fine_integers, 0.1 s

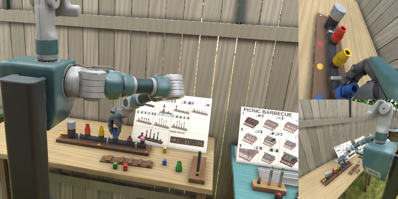R 525 -93 86, 0 0 -100, 52 85 0, 23, tips 15 26 124, 24 62 125, 6 65 125, -10 43 56, -22 42 51. Base. Camera -869 -567 745, 93 20 -30, 22 -97 5
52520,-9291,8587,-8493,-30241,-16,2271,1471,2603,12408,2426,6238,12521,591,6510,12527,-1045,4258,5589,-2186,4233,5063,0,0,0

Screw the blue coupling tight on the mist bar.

52464,-9312,8579,-11148,-29350,-29,789,1756,5046,11605,2212,5142,12140,553,5112,11930,-1057,4256,5594,-2128,4190,5093,-5,-7,-2
